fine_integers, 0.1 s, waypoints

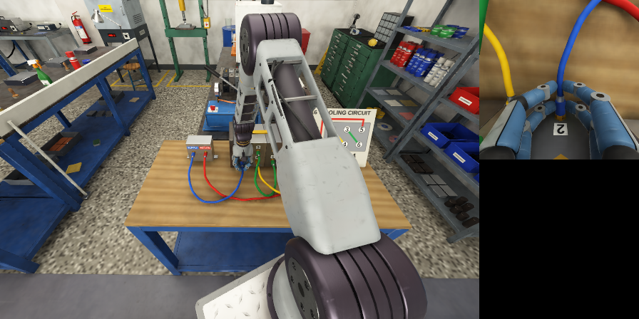R 736 -123 875, -1 0 -100, 35 94 0, 5, tips 18 -10 147, 18 12 147, -18 15 146, -18 -12 146. Base. Head -25 45. Camera 175 156 1547, 64 -30 -71, -42 -91 0
73624,-12298,87546,-5628,-30838,20,543,1831,-957,14741,1842,1186,14701,-1842,1537,14626,-1842,-1215,14564,0,0,0,-4367,7850

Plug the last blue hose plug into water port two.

73620,-12280,87553,-5542,-30840,-51,3634,1834,-2706,14661,1842,2691,14632,-1842,2652,14698,-1842,-2744,14659,-2,-1,0,-4390,7848
